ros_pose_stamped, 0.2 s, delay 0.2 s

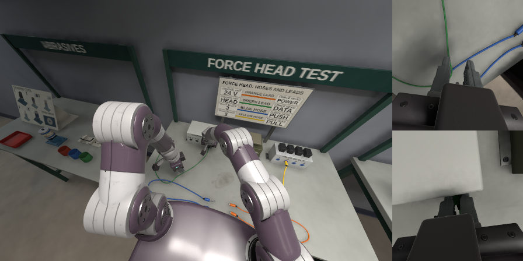R 557 89 907, 35 0 -94, 1 -100 0, 14. L 310 197 994, 13 -16 -98, -79 -62 0, 26. Base. Camera 18 25 1638, 65 19 -73, 29 -96 0
right_pose: {position: {x: 0.5569, y: 0.0888, z: 0.9066}, orientation: {x: 0.984, y: 0.003, z: 0.180, w: 0.001}}
right_gripper: {position: 0.0138}
left_pose: {position: {x: 0.3104, y: 0.1967, z: 0.9943}, orientation: {x: 0.895, y: -0.435, z: 0.092, w: 0.043}}
left_gripper: {position: 0.0258}
base: {forward: 0.0000, left: 0.0000, turn_left: 0.000}

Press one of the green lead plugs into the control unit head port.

right_pose: {position: {x: 0.5572, y: 0.0885, z: 0.9054}, orientation: {x: 0.984, y: 0.004, z: 0.180, w: 0.001}}
right_gripper: {position: 0.0258}
